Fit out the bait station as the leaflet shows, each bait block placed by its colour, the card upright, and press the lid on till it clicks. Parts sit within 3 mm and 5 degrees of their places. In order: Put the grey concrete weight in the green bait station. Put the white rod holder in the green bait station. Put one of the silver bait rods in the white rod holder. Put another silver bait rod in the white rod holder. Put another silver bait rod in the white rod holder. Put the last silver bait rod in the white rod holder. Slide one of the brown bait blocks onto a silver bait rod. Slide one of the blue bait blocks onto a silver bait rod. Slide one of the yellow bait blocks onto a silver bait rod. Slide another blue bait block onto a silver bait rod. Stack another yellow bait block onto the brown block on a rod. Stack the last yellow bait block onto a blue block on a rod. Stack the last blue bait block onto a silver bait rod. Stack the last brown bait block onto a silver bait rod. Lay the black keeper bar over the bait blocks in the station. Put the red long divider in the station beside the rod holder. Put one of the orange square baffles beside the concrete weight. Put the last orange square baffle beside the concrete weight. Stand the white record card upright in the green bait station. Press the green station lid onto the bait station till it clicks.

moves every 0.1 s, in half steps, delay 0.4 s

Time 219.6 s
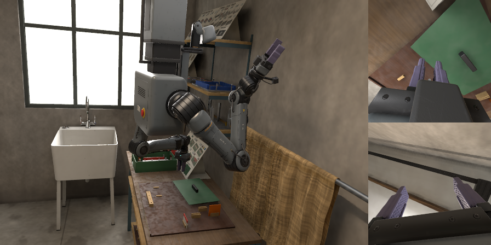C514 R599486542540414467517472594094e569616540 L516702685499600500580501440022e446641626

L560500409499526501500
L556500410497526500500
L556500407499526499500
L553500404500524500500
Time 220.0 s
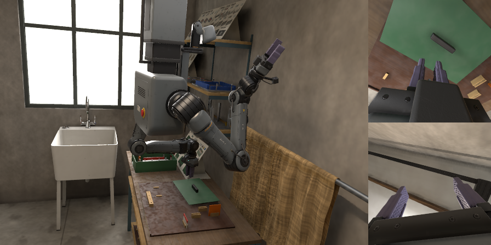C514 R599486542540414467517472594094e569616540 L530702664499600500565500424022e445641633

L553498404500522500500
L551496406499520499500
L549498403497520500500
L547500401497518500500
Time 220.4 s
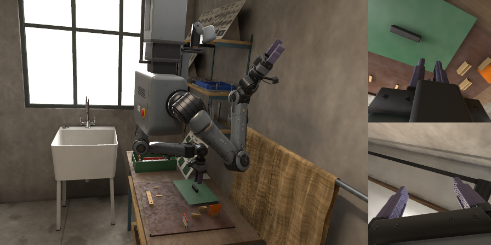C514 R599486542540414467517472594094e569616540 L543702643499600500549501413022e453643638

L549498400499516499500
L544500404500514500500
L532510426500510500500
L520516451499506499500
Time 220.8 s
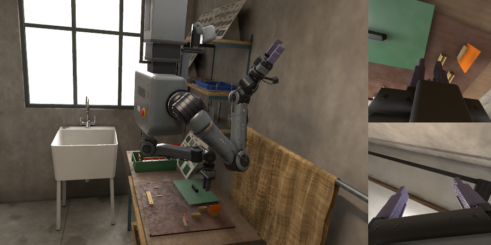C514 R599486542540414467517472594094e569616540 L552702624499600500537501407022e462643638

L509512478
L503504494500502500500
hold
hold
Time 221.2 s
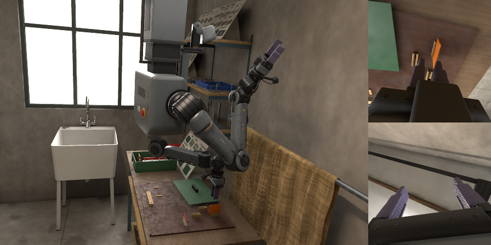C514 R599486542540414467517472594094e569616540 L562703603499600500526501403022e476642633

L500514500
L500530500497500500500
L500542500
L499548501
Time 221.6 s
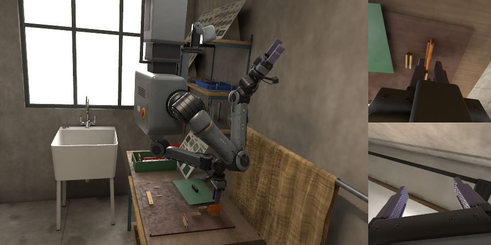C514 R599486542540414467517472594094e569616540 L563704601499600500525501403022e477642632

L500540503
L500530503
L500516500
hold
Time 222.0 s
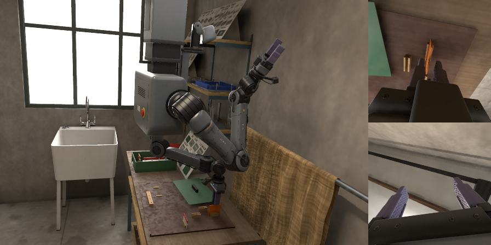C514 R599486542540414467517472594094e569616540 L562712601499600499525499403022e478642631

hold
L500500500500500500478
L499500501
hold
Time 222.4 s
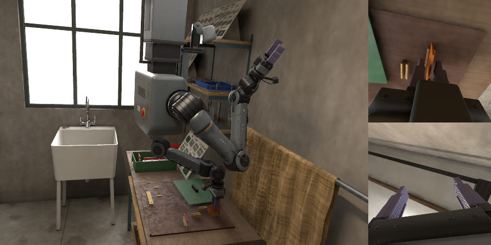C514 R599486542540414467517472594094e569616540 L563717601499600499525499403022e478642630

hold
hold
hold
hold
hold
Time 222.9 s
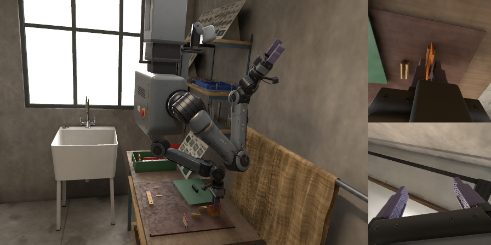C514 R599486542540414467517472594094e569616540 L562717601499600499525499403004e478642630

L501478499
L501454501
L496440520501496499500
L489436543501494499500
L478446573500492497500
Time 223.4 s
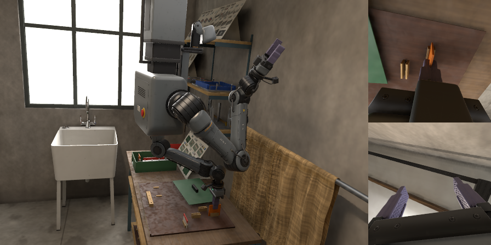C514 R599486542540414467517472594094e569616540 L563715601499600499525499403003e478642631

L470462591499488496500
L465476601497484494500
L467482605499482493500
L465486606502482493500
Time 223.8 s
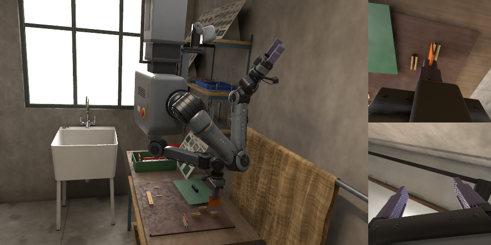C514 R599486542540414468517472595094e569616540 L560702610501600499529499404003e471643635

L465490606503480494500
L464494605501478499500
L463498601501478501500
L464498602503476500500
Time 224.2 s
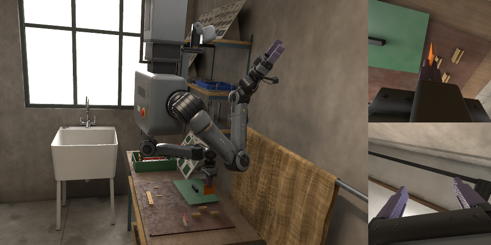C514 R599486542540414468517472595094e569616540 L553697633507600498541496409003e457643637

L465494603503476500500
L467490605501476501500
L467488605501474501500
L465486606503472500500
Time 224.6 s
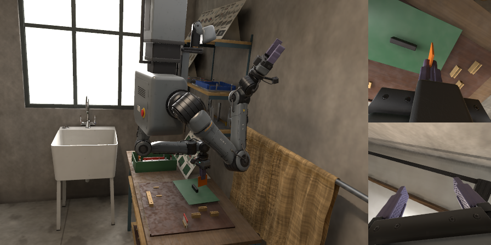C514 R599486542540414468517472595094e569616540 L545696657508600501556496417003e451643634

L464486605503472500500
L464488602501474501500
L465488603501474501500
L464490605501472501500
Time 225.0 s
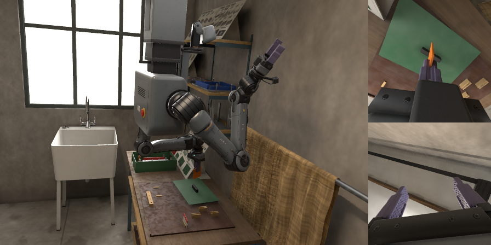C514 R599486542540414468517472595094e569616540 L537694680507600503571497430003e454643632

L461494605501472501500
L462498603501472501500
L462502603501472501500
L462502603500474500500
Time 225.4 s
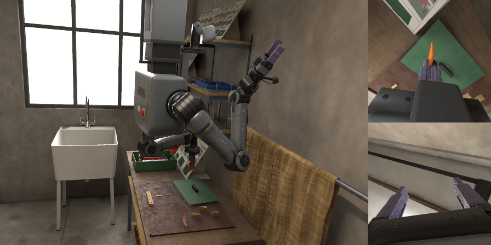C514 R599486542540414468517472595094e569616540 L529691703506600504584498446003e461643637

L462502603500474500500
L464498605501474501500
L465494606503474500500
L467484605501476499500
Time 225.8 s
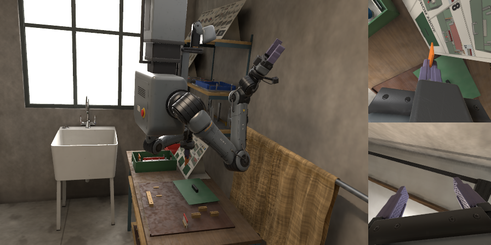C514 R599486542540414468517472595094e569616540 L520691726504600505594498465003e468643647

L468474601500478500500
L467464599500480500500
L466456595500480500500
L466450589499482501500
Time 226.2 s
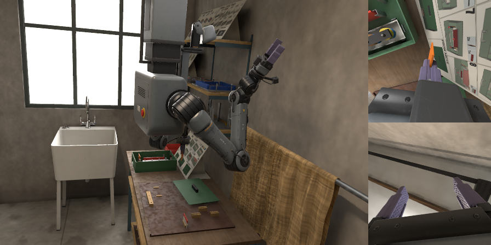C514 R599486542540414468517472595094e569616540 L512690750503600506599498484003e474639663

L466448587494484503500
L469440584494484503500
L472432584496486501500
L475432581496488501500
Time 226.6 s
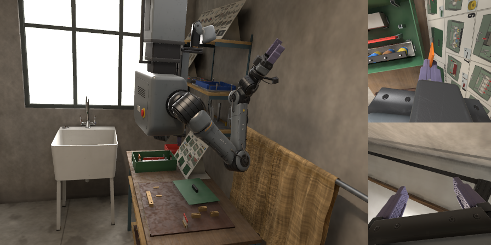C514 R599486542540414468517472595094e569616540 L505681771502600505600498499003e477630681

L476438577496490501500
L478466561497492500500
L482496542
L491508519500498500500
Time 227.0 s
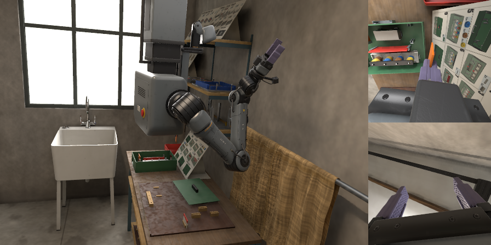C514 R599486542540414468517472595094e569616540 L498667789500600501599500510003e478614700

hold
hold
hold
hold
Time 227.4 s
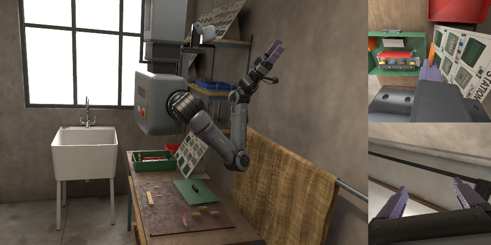C514 R599486542540414467517472594094e569616540 L494664799500600499599500514003e478600710

hold
R500504500 L500504500
R500514500e500514500 L500514500e496516501
R500528500e501528501 L500528500e496532501
R500540500e500540500 L499542499e500540500
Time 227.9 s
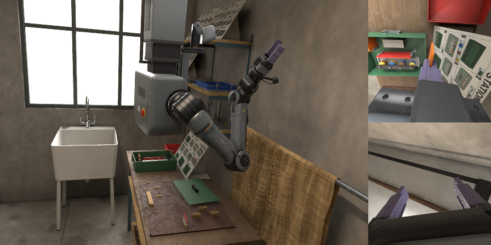C514 R599486542540414467517472594094e569616540 L494664799500600499599500514003e478600710

R500550500e493548496 L500550500e501538501
R500550500e495548494 L501548501e500536503
R500542500e500542500 L500542500e499540501
R500536500e503538503 L500536500e500542500
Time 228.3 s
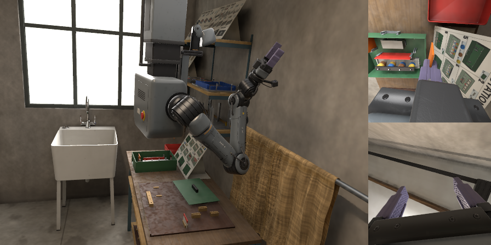C514 R599492542540414467517472594094e569622539 L494670799500600499599500514003e478605710

R500540500e500540500 L500540500e500540500
R500540500e500540500 L500540500e500540500
R500538500e501538501 L500538500e500540500
R500538500e500540500 L500540500e500540500
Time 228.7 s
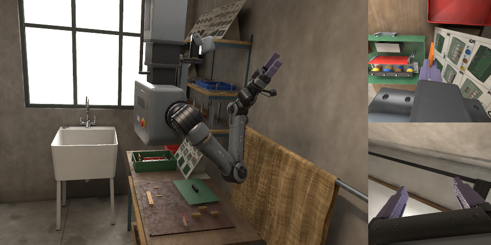C514 R599502542540414468517472595094e568632539 L494680799500600499599500514003e478614710

R500538500e500538500 L500538500e500538500
R500532500e506532503 L500530500e500540500
R500518500e510520507 L501516501e500534500
hold
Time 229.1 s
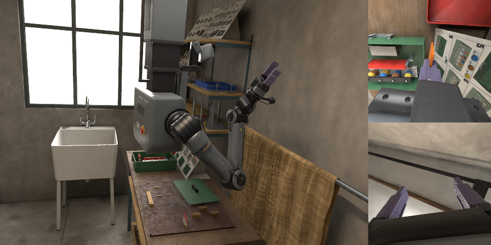C514 R599511542540414468517472595094e568641539 L494689799500600499599500514003e478623710

hold
hold
L499502499
hold
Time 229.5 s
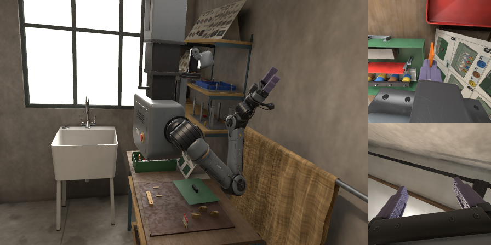C514 R599515542540414468517472595094e569646540 L495693799500600499599500514003e478629710

L493500493500498500500
L481498482500494500500
L462498465499488501500
L444496448499482501500
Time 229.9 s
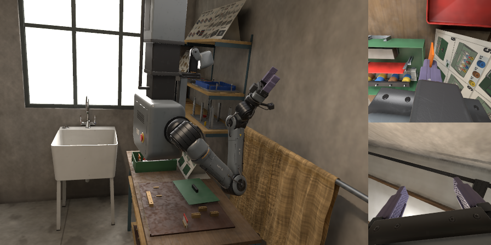C514 R599515542540414467517472594094e569646540 L494693799500600499599500514003e478630710

L440508447500480500500
L451534459499486501500
L471548475499492501500
L488546490
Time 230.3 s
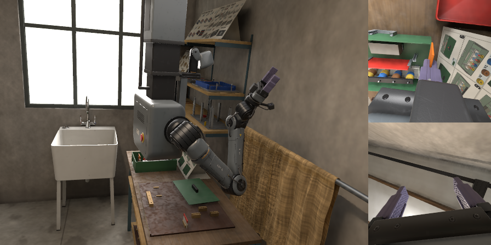C514 R599515542540414467517472594094e569646540 L487692792500600499597500523003e473642702

L497532497
L500514500
hold
hold
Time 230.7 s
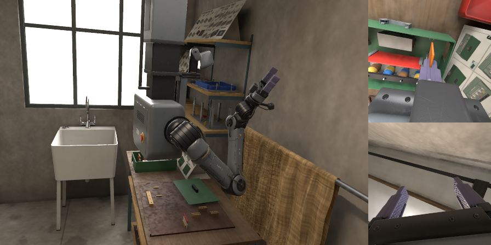C514 R599515542540414468517472595094e569646540 L479700786500600499595500530003e469649696

hold
L500508506
L500516511
L501518510
L501518504
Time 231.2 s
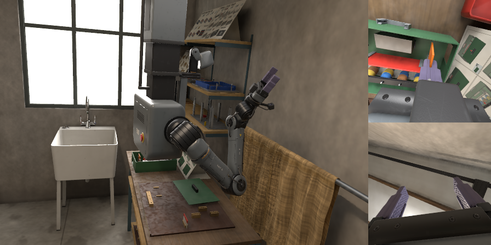C514 R599515542540414467517472594094e569646540 L479702786500600499595500530003e470649696

L501520499
L503520497
L501512499
hold
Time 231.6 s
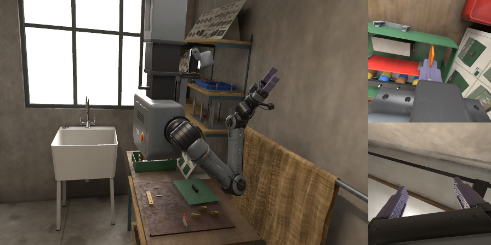C514 R599515542540414467517472594094e569646540 L479705788500600499595500530003e470648697

hold
hold
L500512500
L500526500
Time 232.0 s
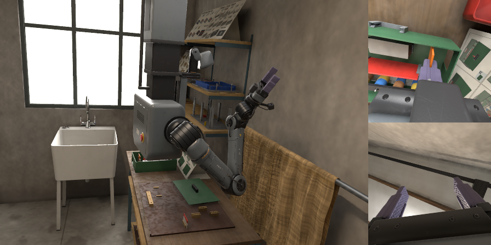C514 R599515542540414467517472594094e569646540 L479709788500600499595500530003e470648697

L501534501
L501536501
L501530501
L501522499500500500515
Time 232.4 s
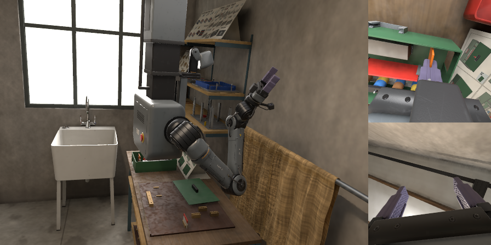C514 R599515542540414467517472594094e569646540 L479712788500600499595500530003e471648697

L501510499500500500512
hold
hold
hold
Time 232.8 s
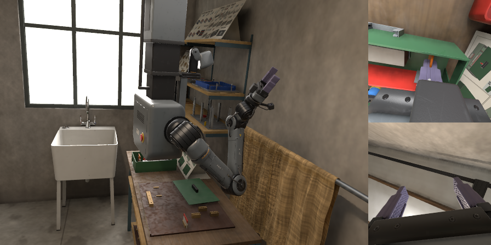C514 R599515542540414467517472594094e569646540 L479718788500600499595501530003e471646699

hold
hold
hold
hold
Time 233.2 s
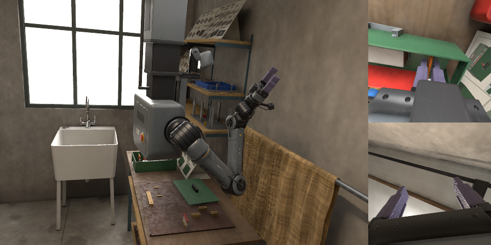C514 R599515542540414467517472594094e569646540 L479718788500600499595501530015e471646699

hold
R500494500 L500496500
R500482500e500482500 L500482500e500482500
R500466500e499466499 L500466500e500464500
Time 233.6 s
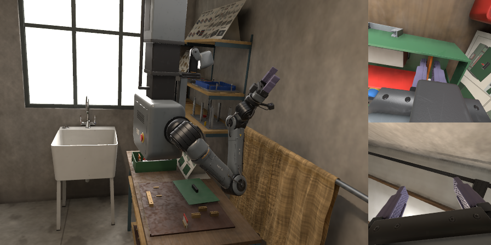C514 R599515542540414467517472594094e569646540 L479718788500600499595501530015e471646698

R500454500e501454501 L500454503e500456500
R500452500e504452504 L500450500e499462499
R500454500e503456503 L500452500e499462499
R500458500e501458501 L500460500e500460500
R500462500e500462500 L500464500e500460500
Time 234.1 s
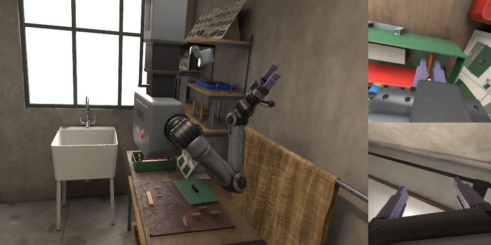C514 R599510542540414467517472594094e570639540 L479713788500600499595501530015e471640698

R500466500e497464497 L500464500e500460500
R500474500e492472491 L499474499e501458501
hold
hold
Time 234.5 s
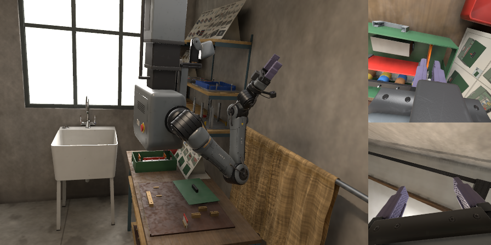C514 R599500542540414467517472594094e570629541 L479703788500600499595501530015e471632698

hold
L501498501
hold
B498500500
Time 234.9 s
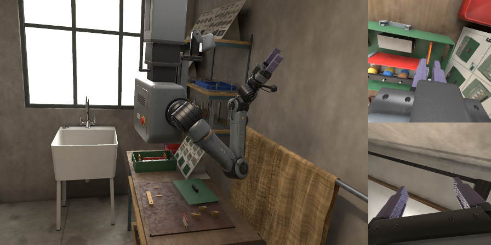C514 R599495542540414467517472594094e569626540 L479699788500600499595501530015e471626699

B488501500
B475503500
B465505500
B465505500
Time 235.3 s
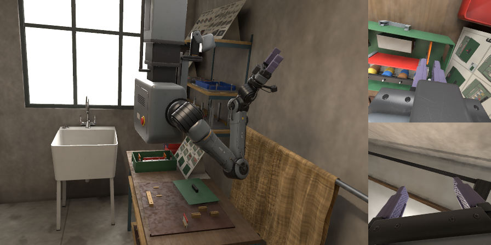C514 R599495542540414467517472594094e569626540 L479698788500600499595501530015e471626699

B477503500
hold
hold
hold
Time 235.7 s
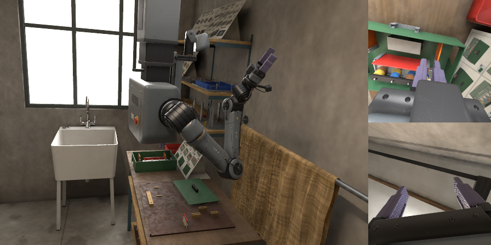C514 R587495539540414467517472594094e556626536 L468699785499600499595501530015e458626695

hold
hold
hold
L509500478500502500540
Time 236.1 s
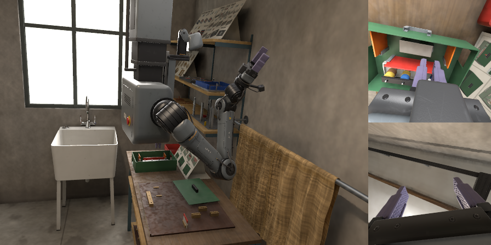C514 R584495538540414467517472594094e554626536 L465698784500600499595500530015e457626695

L517500451500506500540
L528506422500512500540
L536506406500514500540
L538506397500516500540
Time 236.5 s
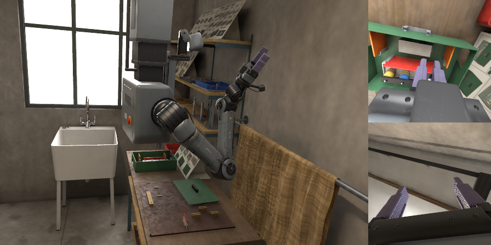C514 R584495538540414467517472594094e555626536 L465698784500600499595501530015e457628693

L538508397499518501540
L536516398497520500536
L537520399499522499500
L536524398499524499500
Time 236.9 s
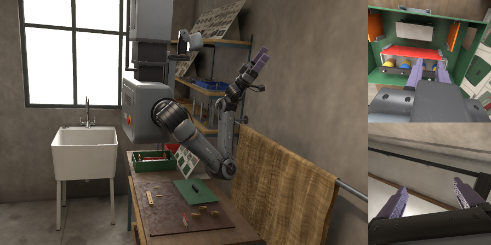C514 R584495538540414467517472594094e555626536 L471699766500600500598500522043e456642673

L535524397499524501500
L535516397499524501500
L535510397499526499500
L533506395499526499500
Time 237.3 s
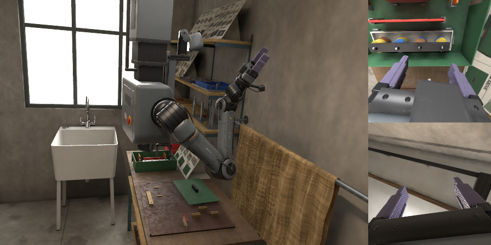C514 R584495538540414467517472594094e555626536 L480702744500600500600500506086e453650654

L532502394500528500500
L532498394500528500500
L533494395497528500500
L533492395497528500500
